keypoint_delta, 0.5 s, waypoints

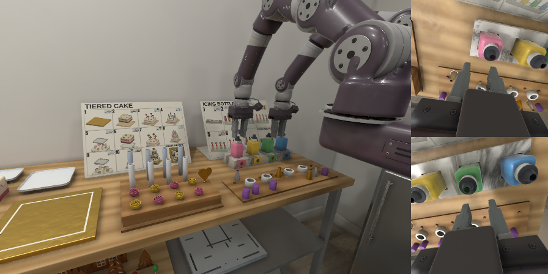R 343 237 861, 0 100 0, 91 0 41, 32. L 150 223 786, 0 100 1, 91 -1 42, 32. Base. Camera 376, 1 29 96, 100 -3 0

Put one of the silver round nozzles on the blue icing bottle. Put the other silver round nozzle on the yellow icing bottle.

R601553374496500497504500501 L483556380504501500496500496 B500500500
